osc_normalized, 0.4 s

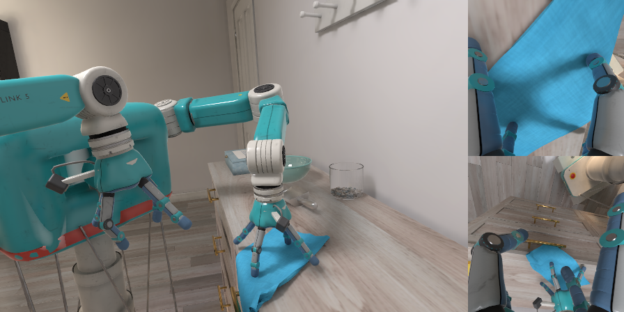R 383 -109 1018, 8 12 -99, -21 97 10, 64, tips 0 -39 123, 95 0 110, 0 39 123, -90 0 114. L 474 138 872, 0 0 -100, 0 -100 0, 126, tips 0 71 123, 94 0 111, 0 -71 123, -93 0 111. Camera 788 -381 1215, -59 78 -20, 80 59 -9

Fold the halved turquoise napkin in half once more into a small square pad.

[0.000, 0.000, 0.000, 0.000, 0.000, 0.000, -0.03, 0.000, 0.000, 0.000, 0.000, 0.000, 0.000, 0.000, 0.000, 0.000, 0.000, 0.000, 0.000, 0.011, 0.011, -0.001, 0.000, 0.000, 0.000, -1.00, 0.000, 0.005, -0.003, 0.000, 0.000, 0.000, 0.000, 0.000, 0.000, 0.000, 0.000, 0.000]
